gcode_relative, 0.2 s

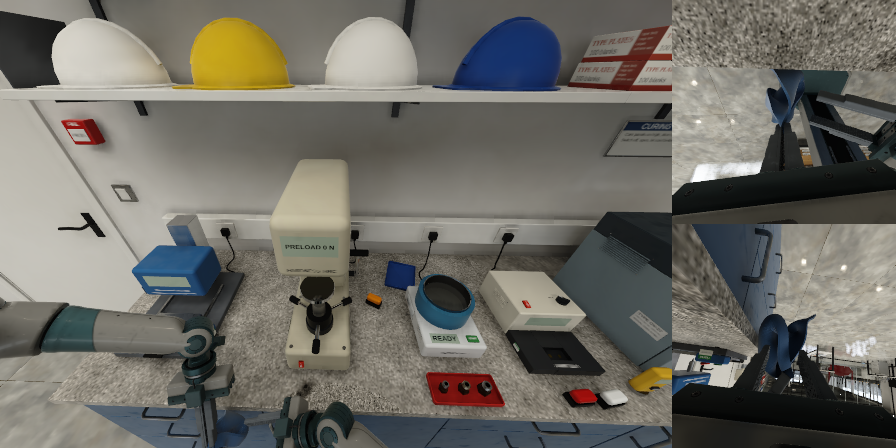R 300 238 884, 0 88 -47, -100 0 0, 52. L 288 312 928, -49 -9 -87, 18 -98 0, 3. Camera 142 5 1659, 83 2 -56, 3 -100 0

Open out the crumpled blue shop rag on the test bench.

T1 G91 G1 X-2.4 Y9.8 Z-3.9
T2 G91 G1 X0.0 Y0.0 Z0.0 A0.0 B0.0 C0.0 S1.5
